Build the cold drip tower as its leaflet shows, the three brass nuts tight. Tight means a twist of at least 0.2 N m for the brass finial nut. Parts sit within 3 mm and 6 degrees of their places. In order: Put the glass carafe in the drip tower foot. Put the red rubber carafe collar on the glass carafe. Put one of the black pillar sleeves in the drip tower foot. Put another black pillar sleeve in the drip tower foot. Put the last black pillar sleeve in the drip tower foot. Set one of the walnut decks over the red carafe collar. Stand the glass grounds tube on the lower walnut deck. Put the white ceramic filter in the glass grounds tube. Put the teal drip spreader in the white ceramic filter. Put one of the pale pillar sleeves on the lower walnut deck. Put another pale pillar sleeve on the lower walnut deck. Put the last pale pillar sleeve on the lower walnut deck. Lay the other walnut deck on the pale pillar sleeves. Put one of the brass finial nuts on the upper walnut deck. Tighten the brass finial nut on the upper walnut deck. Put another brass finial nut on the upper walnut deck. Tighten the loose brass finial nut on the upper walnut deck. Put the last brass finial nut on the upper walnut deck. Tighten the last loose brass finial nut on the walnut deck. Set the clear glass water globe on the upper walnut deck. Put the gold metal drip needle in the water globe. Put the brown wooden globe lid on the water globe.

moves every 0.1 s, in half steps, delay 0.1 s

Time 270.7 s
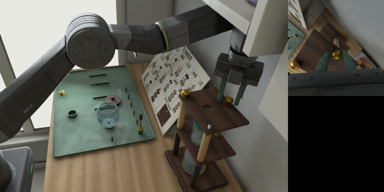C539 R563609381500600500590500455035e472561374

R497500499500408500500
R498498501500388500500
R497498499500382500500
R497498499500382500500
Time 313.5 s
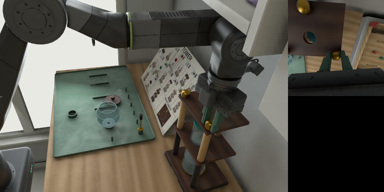C539 R545609357500600500541500409024e454539360

hold
R498498501499492498500
R497498499499452498500
R497498499500406500500
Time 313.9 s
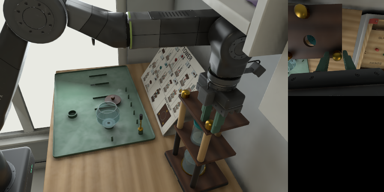C539 R545610357500600500550500413035e453539361

R499496498500384500500
R499498498500382500500
R497498499500382500500
R496498500500380500500
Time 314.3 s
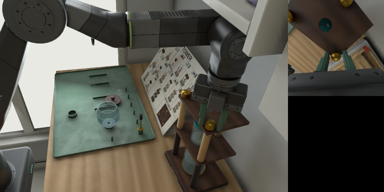C539 R546610357500600500596500471035e453539360

R496498502499380498500
R498498501499380498500
R498498501498380501500
R498498501498382501500
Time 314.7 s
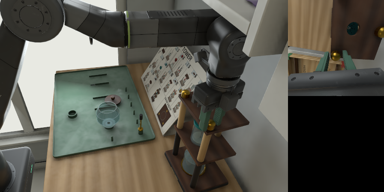C539 R546609357501600500575500566035e453539360

R496498502500382500500
R496496500500380500500
R497496499498380501500
R498498501498382501500
